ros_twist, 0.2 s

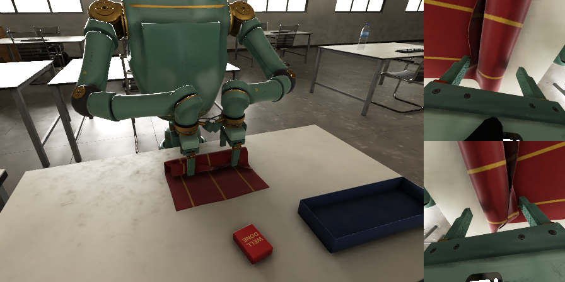R 412 -67 46, -18 0 -98, 98 0 -18, 91. L 413 73 49, -17 0 -98, -98 0 17, 90. Base. Camera 1029 -187 461, -83 27 -48, 31 95 0

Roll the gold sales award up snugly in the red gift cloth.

right_twist: {linear: {x: -0.010, y: 0.001, z: -0.005}, angular: {x: 0.00, y: -0.59, z: 0.00}}
right_gripper: {position: 0.088}
left_twist: {linear: {x: -0.009, y: 0.000, z: -0.009}, angular: {x: 0.00, y: -0.60, z: 0.00}}
left_gripper: {position: 0.087}
cmd_vel: {linear: {x: 0.000, y: 0.000}, angular: {z: 0.00}}
